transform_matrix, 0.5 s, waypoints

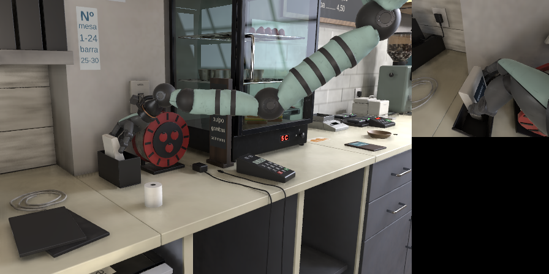R 542 -559 114, 52 2 -85, 0 -100 -2, 70, tips 16 8 125, 25 95 127, 5 92 125, -15 90 122, -37 90 108. Base. Camera 1037 479 386, -63 -75 -21, -76 65 1
matrix: 0.851 0.002 0.525 0.542 -0.010 -1.000 0.020 -0.559 0.525 -0.022 -0.851 0.114; gripper: 0.070; thumb: 0.016 0.008 0.125; index: 0.025 0.095 0.127; middle: 0.005 0.092 0.125; ring: -0.015 0.090 0.122; little: -0.037 0.090 0.108
base: 0.000 0.000 0.000

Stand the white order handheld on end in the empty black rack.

matrix: 0.852 0.002 0.524 0.542 -0.011 -1.000 0.022 -0.559 0.524 -0.025 -0.851 0.114; gripper: 0.074; thumb: 0.016 0.006 0.125; index: 0.025 0.097 0.127; middle: 0.005 0.094 0.125; ring: -0.015 0.092 0.122; little: -0.037 0.092 0.108
